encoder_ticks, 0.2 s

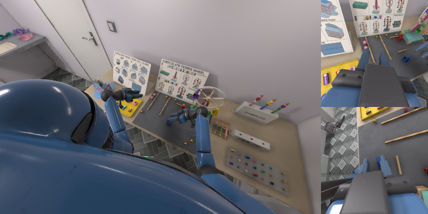R joints -22 14 91 47 -91 -55, 453 115 127, -14 73 -67, 98 0 -20, 34. L joints 48 3 116 55 -94 -58, 483 393 218, 76 -38 -53, -45 -89 0, 33. Torso joints 710. Base. Camera 93 31 823, 49 24 -84, 44 -90 0
1792,2203,3087,2581,1007,1417,34,2597,2082,3368,2677,981,1392,33,710,0,0,2048

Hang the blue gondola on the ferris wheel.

1815,2233,2994,2656,996,1333,34,2598,2082,3368,2677,981,1392,33,710,0,0,2048
